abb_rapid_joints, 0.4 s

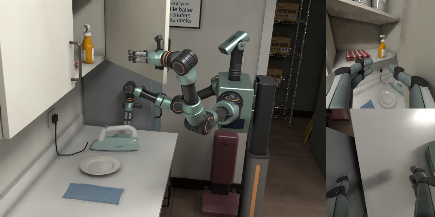R joints 54 0 57 0 -111 -90, 656 -237 71, 0 0 -100, 0 100 0, 126, tips 0 -75 146, 12 74 147, -12 74 147. L joints 92 64 63 -84 98 -115, 468 545 682, 82 -57 -4, -57 -82 0, 34, tips 0 26 145, 12 -25 146, -12 -25 147. Torso joints 718. Camera 198 1967 982, 11 -94 -34, -99 -13 4
T_ROB_R: MoveAbsJ [54.1,0.0,56.5,0.0,-110.6,-90.0], vmax, fine, tool0;
T_ROB_R: g_MoveTo 126.1;
T_ROB_R: Set_thumb [0.0,-74.9,145.6];
T_ROB_R: Set_index [11.5,73.6,146.7];
T_ROB_R: Set_middle [-11.5,73.6,146.7];
T_ROB_L: MoveAbsJ [92.3,64.0,63.4,-84.0,97.9,-115.2], vmax, fine, tool0;
T_ROB_L: g_MoveTo 33.9;
T_ROB_L: Set_thumb [0.0,26.0,145.3];
T_ROB_L: Set_index [11.5,-25.0,146.5];
T_ROB_L: Set_middle [-11.5,-25.1,146.6];
Set_torso [717.6];

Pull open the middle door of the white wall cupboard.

T_ROB_R: MoveAbsJ [54.1,0.0,56.4,0.0,-110.5,-90.0], vmax, fine, tool0;
T_ROB_L: MoveAbsJ [83.3,69.1,79.7,-70.4,92.5,-104.1], vmax, fine, tool0;
T_ROB_L: g_MoveTo 34.3;
T_ROB_L: Set_thumb [0.0,26.8,145.4];
T_ROB_L: Set_index [11.5,-25.2,146.5];
T_ROB_L: Set_middle [-11.5,-24.7,146.6];
